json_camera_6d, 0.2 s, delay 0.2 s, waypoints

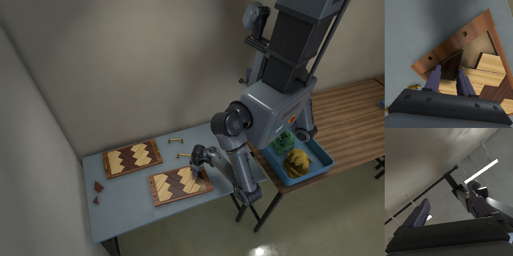R 343 -347 1319, -18 -68 -71, -69 60 -40, 94. L 27 269 1455, -4 66 75, -46 66 -60, 38. Camera 1305, 4 -66 -75
{"right": {"position": [0.343, -0.347, 1.319], "rotation": [-0.700, -0.424, 0.574, -0.692, 0.601, -0.400], "gripper": 0.094}, "left": {"position": [0.027, 0.269, 1.455], "rotation": [0.886, 0.372, -0.277, -0.462, 0.657, -0.596], "gripper": 0.038}}

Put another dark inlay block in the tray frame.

{"right": {"position": [0.343, -0.347, 1.319], "rotation": [-0.700, -0.424, 0.574, -0.692, 0.601, -0.400], "gripper": 0.094}, "left": {"position": [0.029, 0.269, 1.455], "rotation": [0.889, 0.366, -0.276, -0.456, 0.658, -0.599], "gripper": 0.033}}
